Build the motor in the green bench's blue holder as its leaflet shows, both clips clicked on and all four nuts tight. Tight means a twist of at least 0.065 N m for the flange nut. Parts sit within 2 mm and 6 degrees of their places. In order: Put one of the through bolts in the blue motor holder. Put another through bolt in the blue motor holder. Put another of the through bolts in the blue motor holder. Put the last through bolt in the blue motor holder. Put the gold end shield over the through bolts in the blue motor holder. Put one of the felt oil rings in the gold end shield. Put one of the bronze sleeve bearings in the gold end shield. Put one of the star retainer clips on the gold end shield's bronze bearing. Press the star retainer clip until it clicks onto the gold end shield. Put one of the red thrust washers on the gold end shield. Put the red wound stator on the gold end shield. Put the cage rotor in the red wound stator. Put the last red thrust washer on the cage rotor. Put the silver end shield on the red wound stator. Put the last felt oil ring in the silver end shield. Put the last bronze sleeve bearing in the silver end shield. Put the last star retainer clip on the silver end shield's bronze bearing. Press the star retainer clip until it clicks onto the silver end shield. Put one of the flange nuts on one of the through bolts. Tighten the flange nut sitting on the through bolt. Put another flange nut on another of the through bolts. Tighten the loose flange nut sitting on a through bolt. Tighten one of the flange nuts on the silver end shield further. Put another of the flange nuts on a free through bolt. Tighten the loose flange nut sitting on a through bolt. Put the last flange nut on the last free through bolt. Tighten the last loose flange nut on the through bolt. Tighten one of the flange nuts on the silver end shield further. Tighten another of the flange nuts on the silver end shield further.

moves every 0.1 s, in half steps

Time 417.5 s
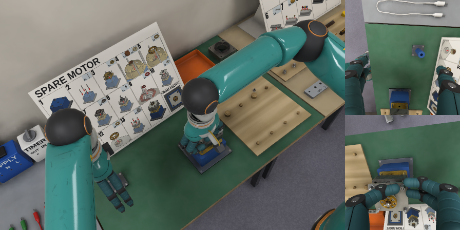C556 R508661335502600510422507438007t500487629i512510629m488513631e569612369 L450650307500600500444500583126t500576646i512426647m488426647e469609237

R504500504499392489500t500505500i500497501m500495499
R501500501500432494500m500495500
R500502500500476497500t500505500i500496501m500495500
Rt500501500i500496500m500498500
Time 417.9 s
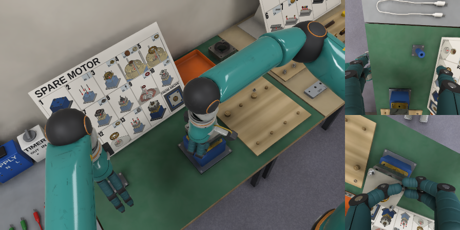C556 R509662336502599510453510412001t500490630i512507630m488510631e569613370 L450650307500600500444500583126t500576646i512426647m488426647e469609237

Rt500501499i500500499
Rt500503497i500499498m500497497
R500500500500508500500t500505496i500499498m500496497
R499500499500548506500
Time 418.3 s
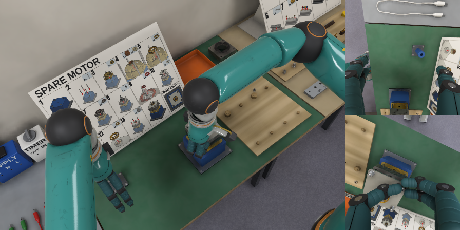C556 R509662336502599510447510416000t500491629i512506629m488510631e569613370 L450650308500600500444500583126t500576646i512426647m488426647e469609237

R496500496502590510500t500505497i500498499m500495497
R494500497502610513500i500499500e498486493
R494500497502614513500i500499500m500494497
R494500497501616511500e501482493
